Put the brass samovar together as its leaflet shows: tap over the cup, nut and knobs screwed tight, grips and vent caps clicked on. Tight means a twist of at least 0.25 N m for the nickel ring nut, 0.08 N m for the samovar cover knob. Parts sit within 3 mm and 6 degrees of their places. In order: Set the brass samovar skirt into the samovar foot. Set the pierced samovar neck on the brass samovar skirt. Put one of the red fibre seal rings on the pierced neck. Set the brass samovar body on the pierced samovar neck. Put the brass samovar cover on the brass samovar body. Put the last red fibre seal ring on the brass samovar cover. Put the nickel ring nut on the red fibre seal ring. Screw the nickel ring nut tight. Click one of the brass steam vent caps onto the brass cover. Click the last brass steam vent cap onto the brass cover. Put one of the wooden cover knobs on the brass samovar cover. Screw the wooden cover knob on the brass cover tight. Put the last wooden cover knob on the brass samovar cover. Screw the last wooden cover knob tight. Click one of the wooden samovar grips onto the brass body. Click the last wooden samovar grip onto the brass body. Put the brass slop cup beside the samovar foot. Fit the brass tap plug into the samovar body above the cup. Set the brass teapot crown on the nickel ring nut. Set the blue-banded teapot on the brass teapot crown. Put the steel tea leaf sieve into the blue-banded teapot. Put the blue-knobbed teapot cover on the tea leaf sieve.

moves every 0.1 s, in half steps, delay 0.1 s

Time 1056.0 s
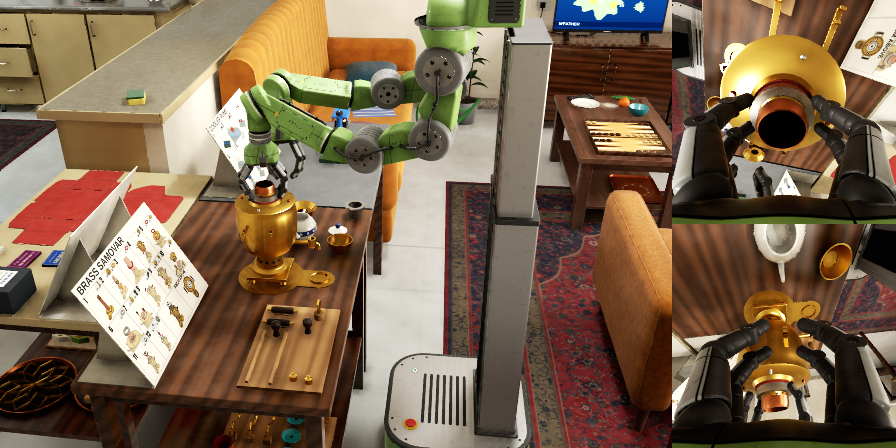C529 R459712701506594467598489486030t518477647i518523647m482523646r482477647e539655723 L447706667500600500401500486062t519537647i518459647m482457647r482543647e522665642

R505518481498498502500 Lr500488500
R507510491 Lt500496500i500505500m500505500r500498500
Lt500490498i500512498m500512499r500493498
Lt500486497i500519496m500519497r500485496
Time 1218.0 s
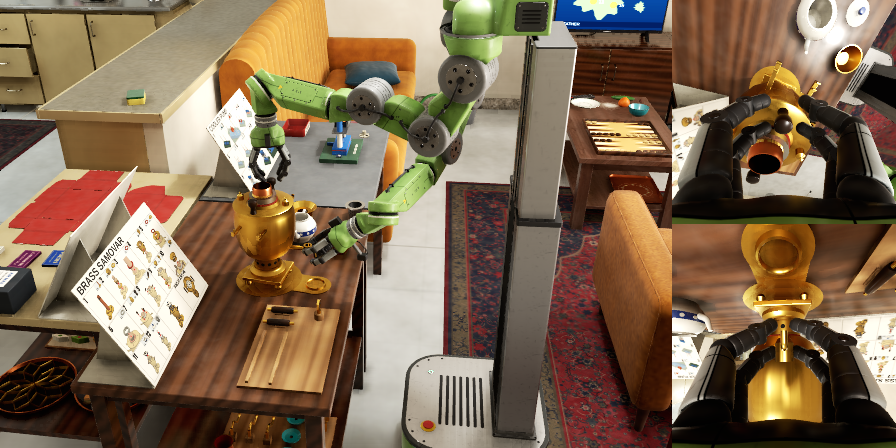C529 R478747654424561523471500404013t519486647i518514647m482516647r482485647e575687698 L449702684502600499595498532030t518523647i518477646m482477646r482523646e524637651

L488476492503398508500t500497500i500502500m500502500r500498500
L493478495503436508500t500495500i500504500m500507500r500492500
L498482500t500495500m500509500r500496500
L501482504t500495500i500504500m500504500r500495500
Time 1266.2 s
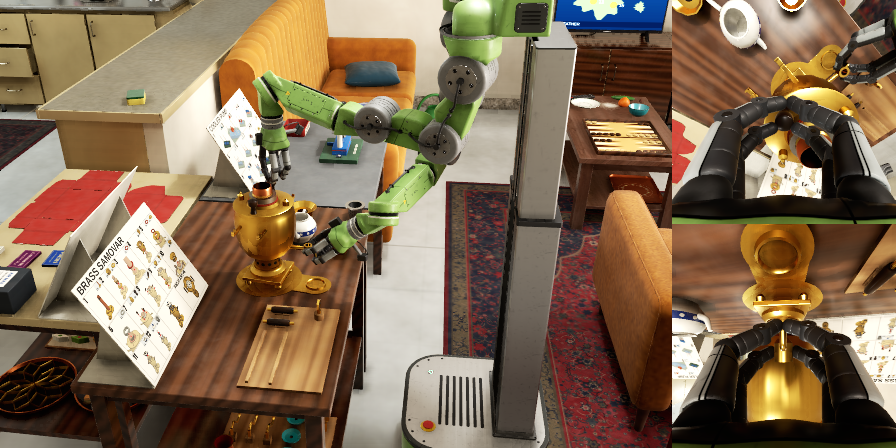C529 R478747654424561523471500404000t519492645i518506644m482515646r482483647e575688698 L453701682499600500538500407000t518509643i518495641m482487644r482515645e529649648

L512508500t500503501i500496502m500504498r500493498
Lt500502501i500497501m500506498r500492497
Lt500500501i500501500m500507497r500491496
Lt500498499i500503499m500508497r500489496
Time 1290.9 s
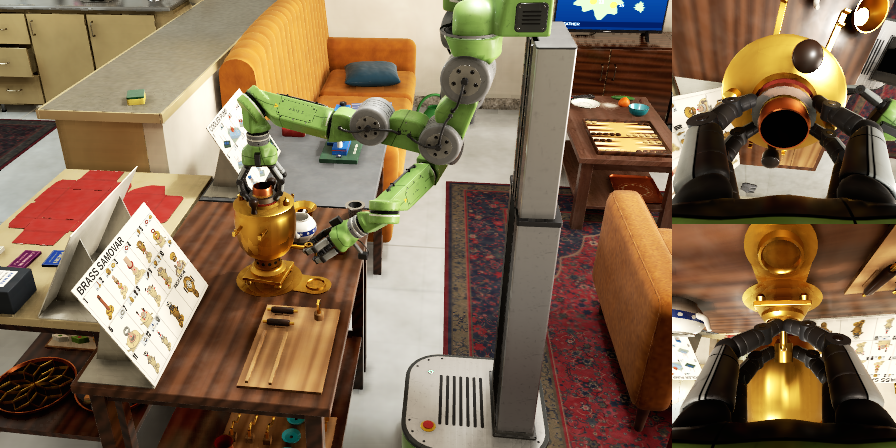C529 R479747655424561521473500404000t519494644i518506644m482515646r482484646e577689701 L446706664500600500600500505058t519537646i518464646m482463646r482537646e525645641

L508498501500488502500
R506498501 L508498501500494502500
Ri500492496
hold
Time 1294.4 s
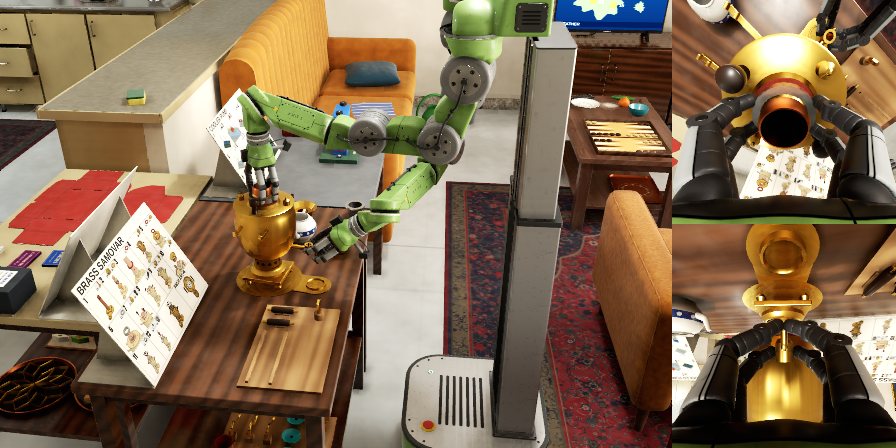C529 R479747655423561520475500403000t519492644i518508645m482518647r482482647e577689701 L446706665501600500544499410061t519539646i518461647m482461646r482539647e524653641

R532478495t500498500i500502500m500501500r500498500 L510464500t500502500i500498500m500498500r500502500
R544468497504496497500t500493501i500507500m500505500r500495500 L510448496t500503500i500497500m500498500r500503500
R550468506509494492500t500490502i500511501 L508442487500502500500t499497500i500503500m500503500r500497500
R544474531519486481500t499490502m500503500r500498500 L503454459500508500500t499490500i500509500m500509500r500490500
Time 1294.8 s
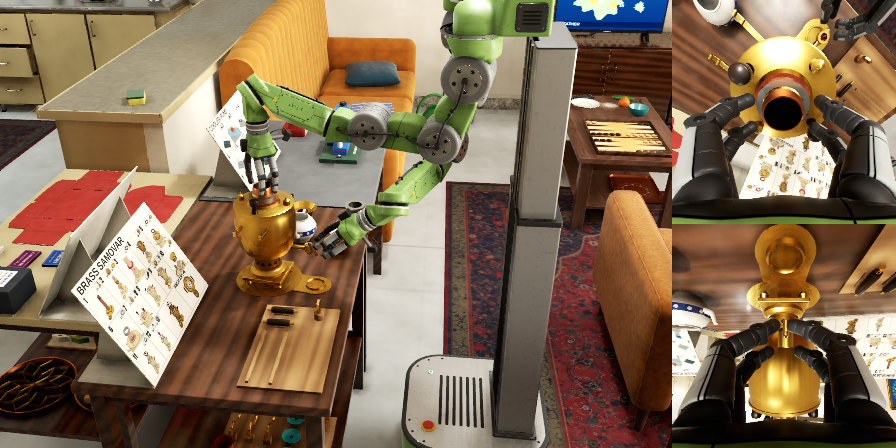C529 R487741655424562519477503403014t519485645i518515645m482522647r482478647e582689705 L446695663500600500542500409065t519540646i518460647m482460647r482540647e524647641

R538484558529476467500i500507501 L500474427500514500500t499488500i500512500m500512500r500488500
R535492577537470457500m500499500 L498492403500518500500t500488500i500512500m500512500r500488500e460504464
R533498586541464453500t500498501e502486524 L500506391500520500500t500493500e461516458
R533514588538460451500 L510530389500522500500t500496499i500507498m500506498r500493498
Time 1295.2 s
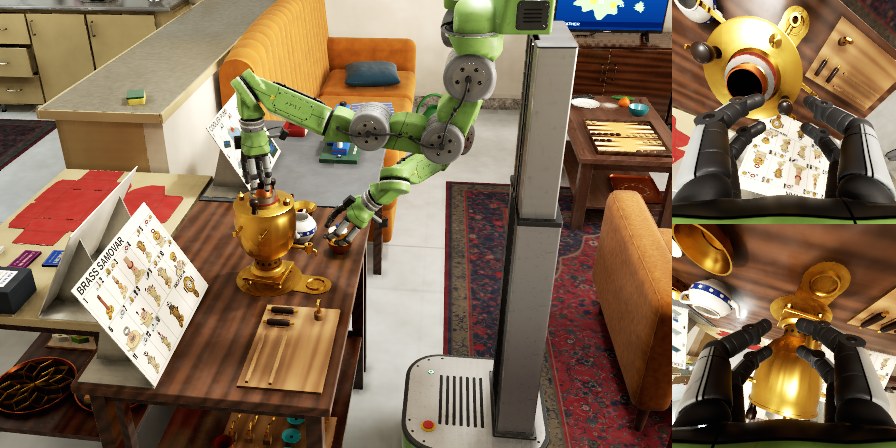C529 R494738670440577522504531405026t518479647i518521646m482522647r482477647e587686715 L444692644500600500530500405037t518526647i518473647m482473647r482527647e524649632

R533530586536458451500t500499500 L521552395500524498500t500498500i500502500m500502500r500498500
R528536581531458452500 L530570410498524500500i500501500m500501500r500498500
R524542573525462455500 L536586425498522500500t500494498i500508498m500508498r500492498
R522538561520468464500 L536594435498520500500t500499500i500501500m500501500r500499500
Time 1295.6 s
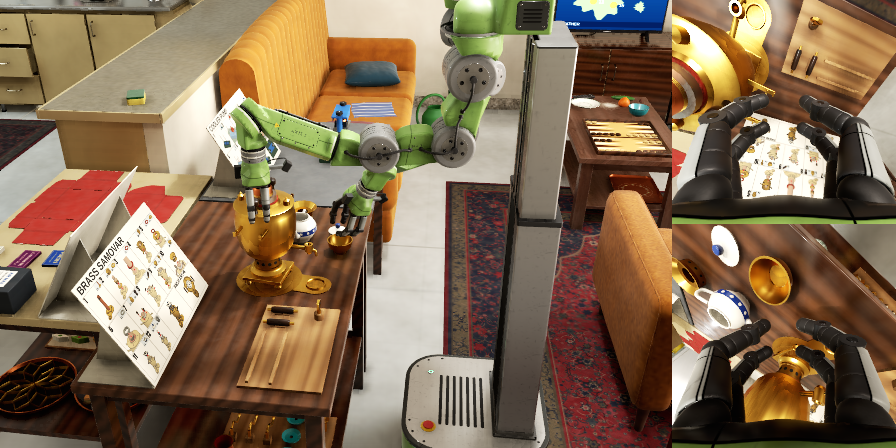C529 R500746688461589525545542422028t518478647i518521646m482522647r482478647e589685719 L449706624500600500513500401029t518522646i518477646m482477646r482522646e530661624

R516530546518474473500 L533598442500520500500t500499500i500502500m500502500r500498500
R513522530513484480500 L530604448500520500500t500495499i500507498m500507498r500492498
R509512517506490489500 L527608457498518500500t500499500i500501500m500501500r500499500e490548488
R506506509503496495500e471492485 L523608468498516502500t500495499i500508498m500508498r500493498
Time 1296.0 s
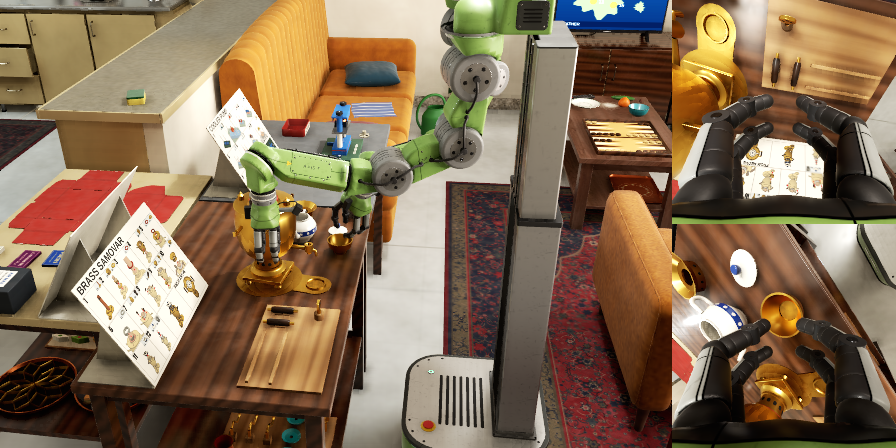C529 R502750695471591529563541433028t518478647i518521646m482522647r482478647e589685719 L455729612501600500498500400020t518519645i518483645m482482644r482516645e536674620

L519604479500516502500t500503501i500495502m500496502r500506502
L514588486498512502500
L514574489498510502500
R504500499500500500500 L510546496t500502501
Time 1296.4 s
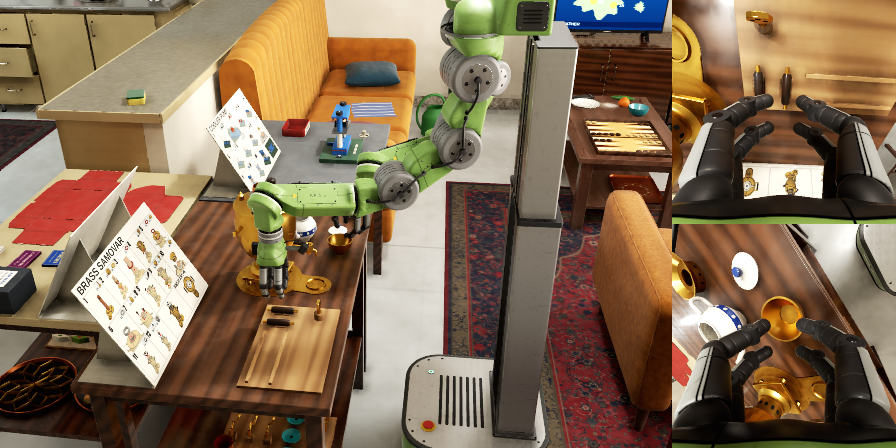C529 R502751696472591530563541434028t518478647i518521646m482522647r482478647e588683719 L457749608501600500488500401026t518521646i518479646m482479646r482521646e538680618

L508528499500504502500
hold
hold
Le464494500
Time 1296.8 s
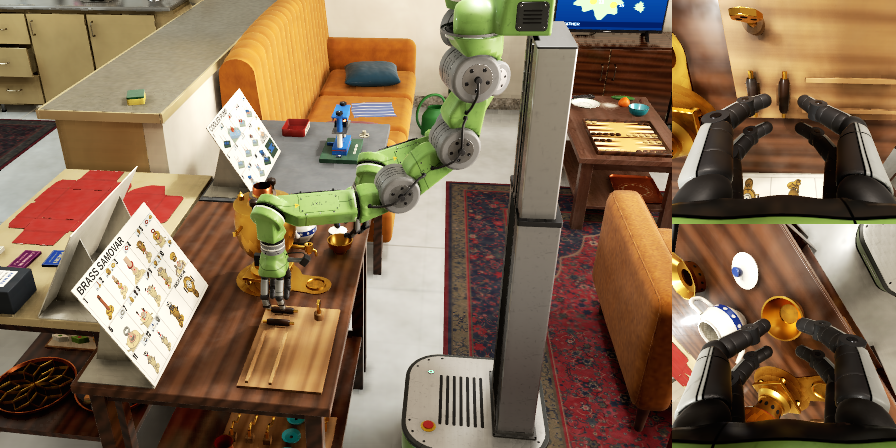C529 R502750695472591530563541434028t518478647i518521646m482522647r482478647e588683719 L457753607500600500486501401028t518522647i518478646m482478646r482522647e538680618

L507500503
hold
hold
hold
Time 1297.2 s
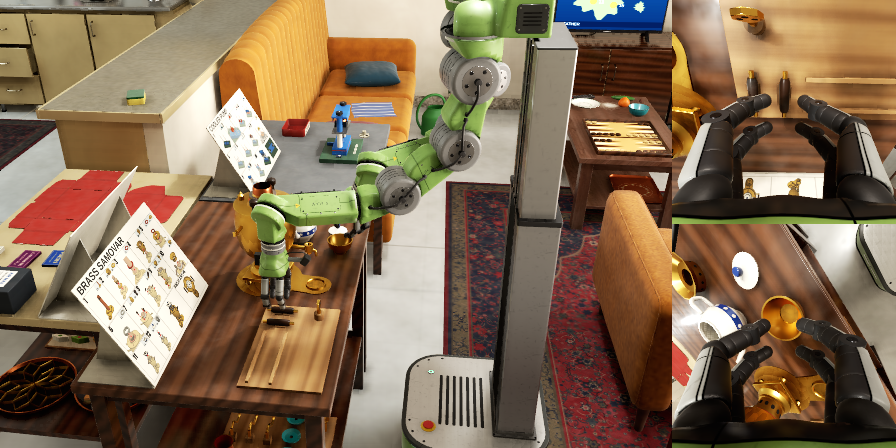C529 R502750695472591530563541434028t518478647i518521646m482522647r482478647e588684719 L458753607500600500486500401028t518522647i518478646m482478646r482522647e538682618

hold
hold
hold
R504502501 L504500501
L502500500
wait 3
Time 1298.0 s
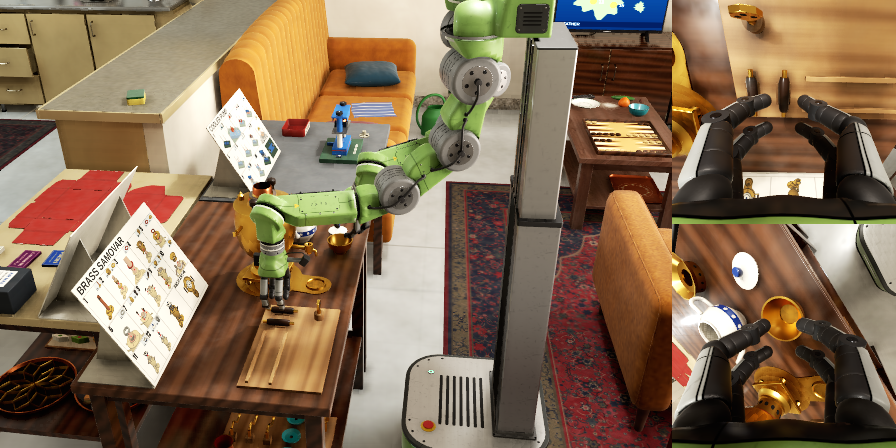C529 R502751696472591530563541434028t518478647i518521646m482522647r482478647e588684719 L457753607500600500486500401028t518522647i518478646m482478646r482522647e538681618

L507516503
L507532503498500500500
L504542501
L504544501500502502500
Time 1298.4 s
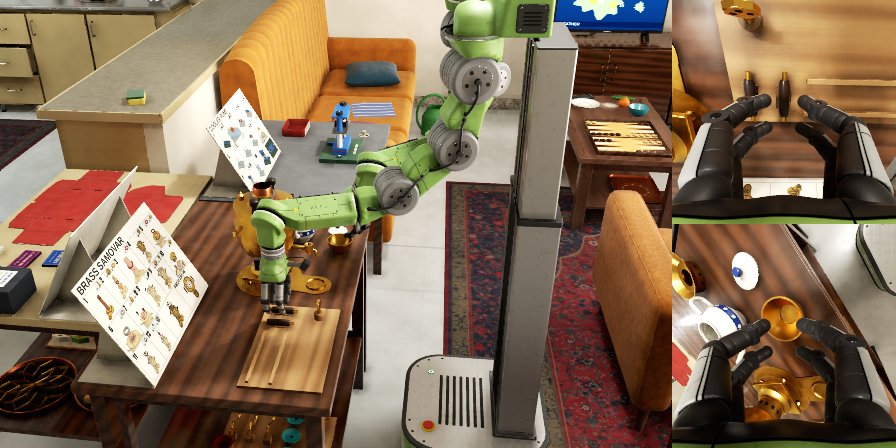C529 R502750696472591530563541434028t518478647i518521646m482522647r482478647e588684719 L457759607501600500486500401028t518522647i518478646m482478646r482522647e537682618

L506542501
L506536501t500497500i500502500m500502500r500497500
L506528501t500495500i500505500m500504500r500495500
L508520501t500495500m500504500r500495500
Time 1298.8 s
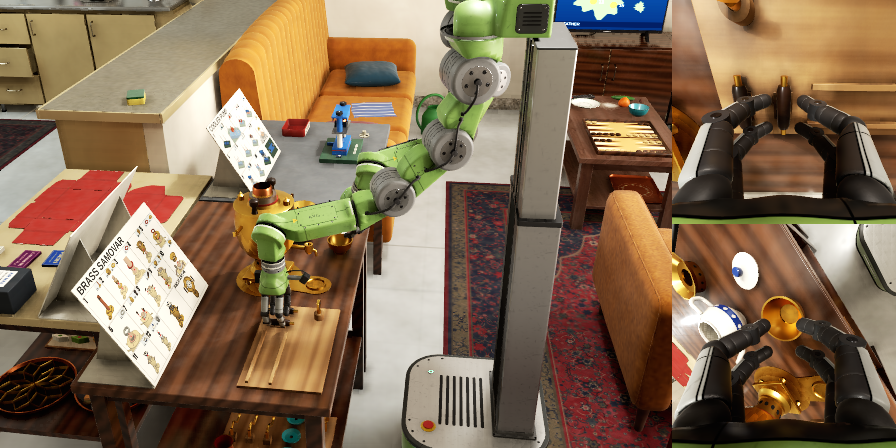C529 R502751696472591530563541434028t518478647i518521646m482522647r482478647e588684719 L457768607500600500485500401024t518519647i518480646m482480646r482520647e535683618

L508510501t500495500i500505500m500504500r500495500
Lt500495500i500505500m500504500r500495500
Lt500495500i500505500m500504500r500495500
Lt500499500i500500499m500505500r500498500
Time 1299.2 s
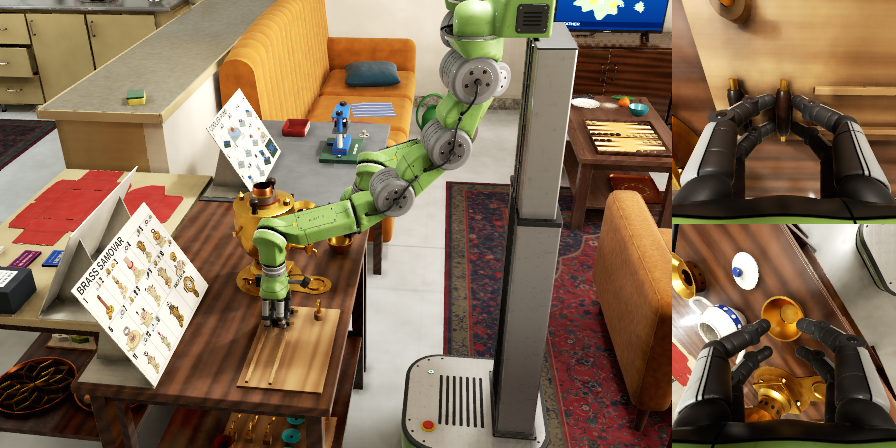C529 R502750696472591530563541434028t518478647i518521646m482522647r482478647e588684719 L457769607500600500485500401015t518514647i518483647m482484647r482515647e535683618

Lt500497498i500505498m500504498r500496498
Lt500494497i500509496m500508496r500492496
Lm500507497
hold
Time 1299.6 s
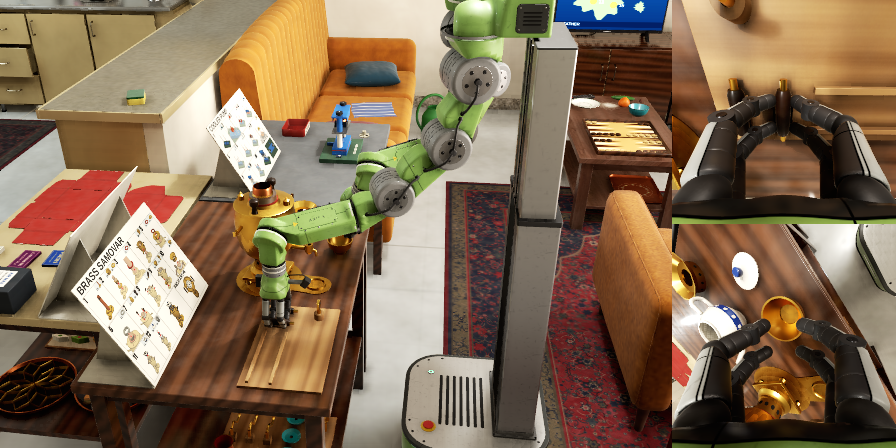C529 R502751696472591530563541434028t518478647i518521646m482522647r482478647e588684719 L457769607500600500485500401014t518514646i518484646m482484646r482514646e535683618

L506496501i500508498r500493498
L506482501
L507466503
L506452501
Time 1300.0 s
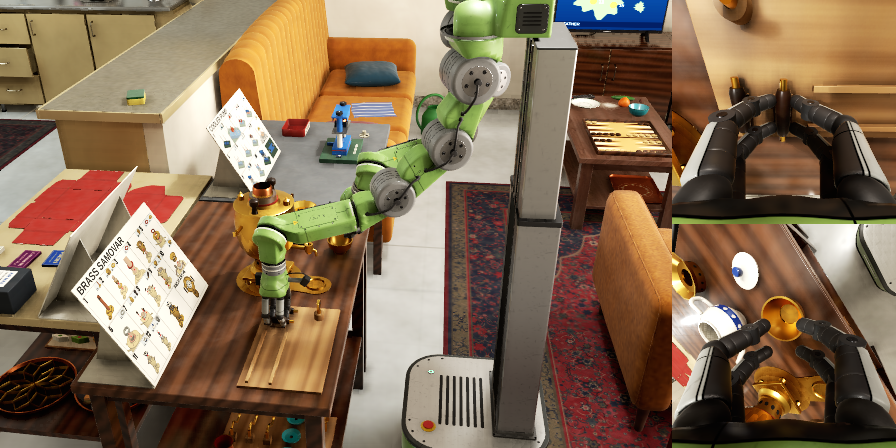C529 R502751696472591530563541434028t518478647i518521646m482522647r482478647e588684719 L457766607500600500485500401014t518514646i518484647m482484646r482514646e536683618

L502442502502500500500
L496426501506502497500
L492410499510504496500
L488396498512506496500
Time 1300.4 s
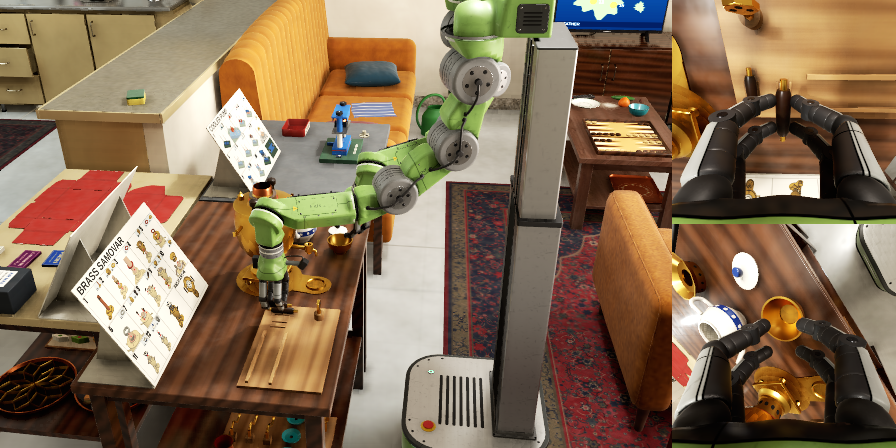C529 R502751696472591530563541434028t518478647i518521646m482522647r482478647e588684719 L455750607500600504484504401014t518514646i518484647m482484646r482514646e536680617

L488388498513506496500
L482384503515506495500
L482388515517506493500
L476398538517508493500
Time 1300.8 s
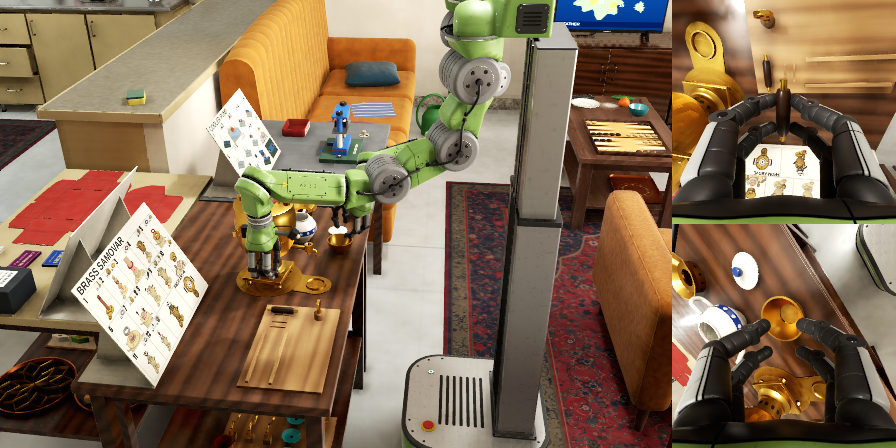C529 R502751696472591530563541434028t518478647i518521646m482522647r482478647e588684719 L451725608503599514479514403014t518514646i518484647m482484646r482514646e529669615

L470416562517508493500
L465444583517506495500
L467468593518506497500
L478488585514506498500
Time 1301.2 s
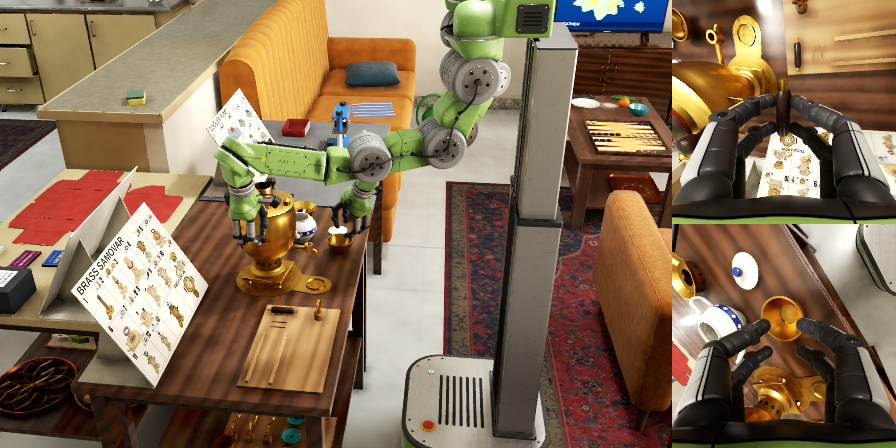C529 R502751696472591530563541434028t518478647i518521646m482522647r482478647e588684719 L442713624508596526475527407014t518514646i518484647m482484646r482514646e519657617

L485496569510504498500
L494498548
L503498528504500499500
L508498513
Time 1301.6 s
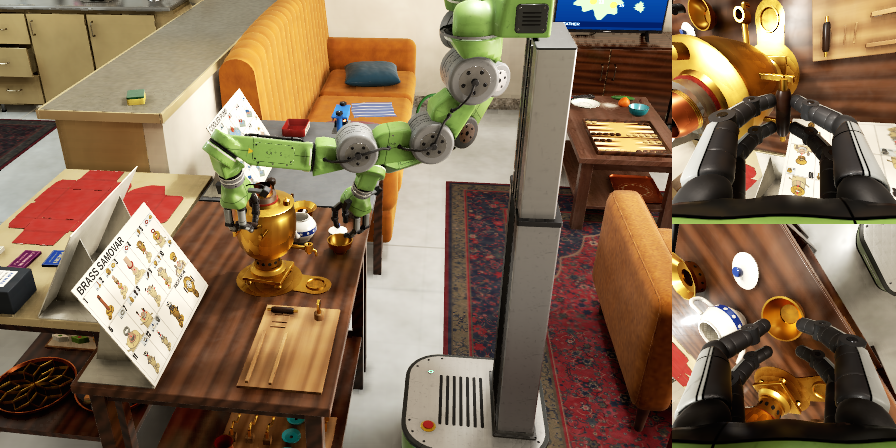C529 R502751696472591530563541434028t518478647i518521646m482522647r482478647e588684719 L437712635510595530473532409014t518514646i518484647m482484646r482514646e514654621

L509496505502500502500
L508492501
hold
hold
